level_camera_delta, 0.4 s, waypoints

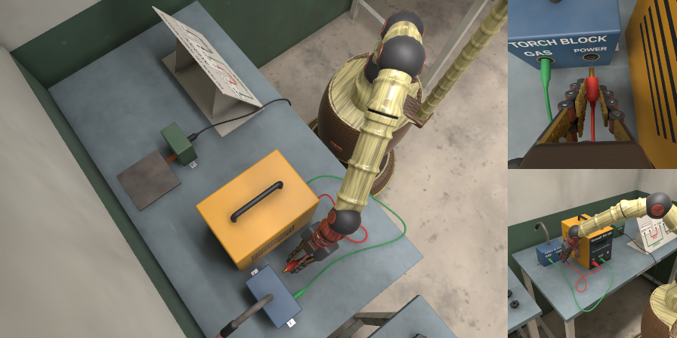R 82 1250 148, -41 86 -29, -57 0 82, 19. Base. Camera 2136, -3 94 34, 100 4 0

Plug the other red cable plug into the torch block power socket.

R491499494500500500481 B500500500
